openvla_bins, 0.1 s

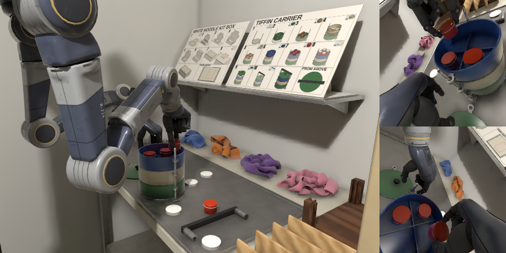R -49 48 904, 8 97 22, 20 -23 95, 21, tips 15 22 124, 15 71 125, 6 45 63, -10 43 56, -22 42 51. L -144 96 1050, -1 97 23, -98 -5 19, 29, tips 15 -16 125, 15 -77 125, 6 -43 74, -10 -40 66, -21 -39 59. Base. Camera 1240, 0 -97 -23

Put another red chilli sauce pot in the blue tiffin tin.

128 133 130 128 128 128 16 128 128 128 128 128 128 128 128 128 128 128 128 128 128 128 128 128 128 128 128 128 79 128 128 128 128 128 128 128 128 128 128 128 128 128 128 128 128 128 128
